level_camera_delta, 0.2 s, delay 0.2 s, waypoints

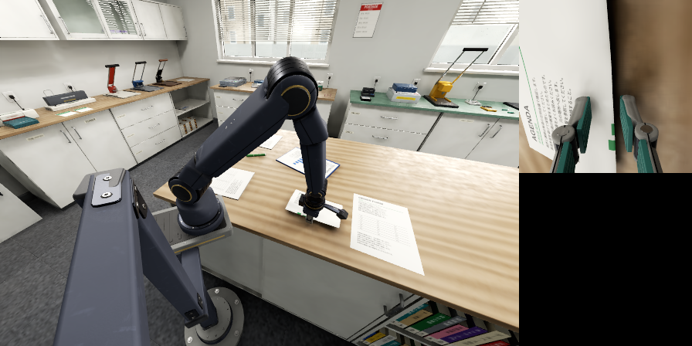R 200 541 431, 17 94 30, -45 34 -82, 27. Camera 570, 0 61 79, 100 0 0

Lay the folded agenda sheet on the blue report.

R494484492500500500510
